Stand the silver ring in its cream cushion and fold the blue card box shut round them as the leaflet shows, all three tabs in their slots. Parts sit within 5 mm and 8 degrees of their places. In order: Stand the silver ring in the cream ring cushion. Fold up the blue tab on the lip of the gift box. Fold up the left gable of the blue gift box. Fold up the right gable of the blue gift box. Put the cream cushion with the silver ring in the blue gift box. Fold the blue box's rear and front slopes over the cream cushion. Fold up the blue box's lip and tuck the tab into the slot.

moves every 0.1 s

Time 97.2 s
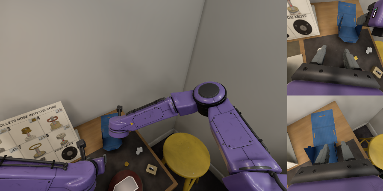C540 R473651358484583553595500531044e557570330 L454646315486579560598500522056e400550260

R529478473496487497500
R535488467493479494503
R538500464491472492500
R538507464490469490503
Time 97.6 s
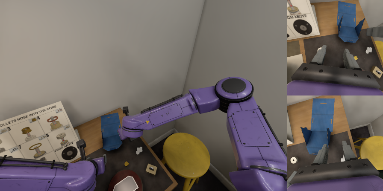C540 R485647347478588541584496554050e571565329 L454646316486579560598500522056e400550260

R538510464489468490500 L506501513501499500500
R538510464489468490503 L515502532503497500500
R538510462489468490500 L523504549505495501500
R539510462489469491500 L526506557507494501500
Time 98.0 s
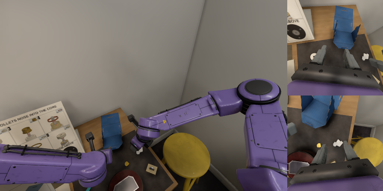C540 R498650334477595521557496582053e586564325 L459647327483576562597500526056e406553266

R538513461490473492500 L522512554509495502500
R534517459493480494500 L512520547511497503500
R528520458495487496500 L504526534512499503500
R523522459 L500528519512500503500
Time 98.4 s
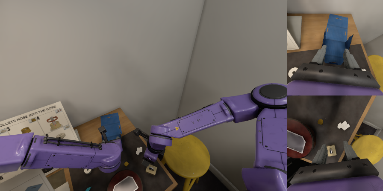C540 R510656320480598508536500593053e595565320 L463654343478568570595500530056e417561276

R516518468 L500527506512501503500
R509511482 L502524499511501503500
R503504493500500499500 L502522496509500502500
L501521496506500501500
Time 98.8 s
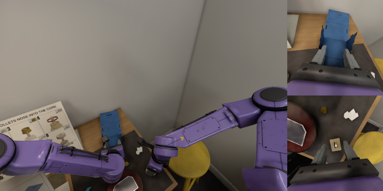C540 R513660314480598507535500594053e597567320 L463663343476558578596500530056e422569280

L500520497
L500518498
L500513498
L500510498500500500500
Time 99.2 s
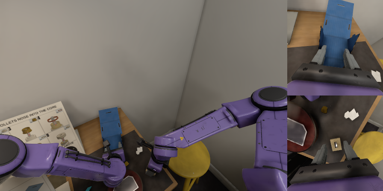C540 R513660314481598507535500594053e597567321 L464667343476555580596500529056e424573282

hold
hold
hold
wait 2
R499501504
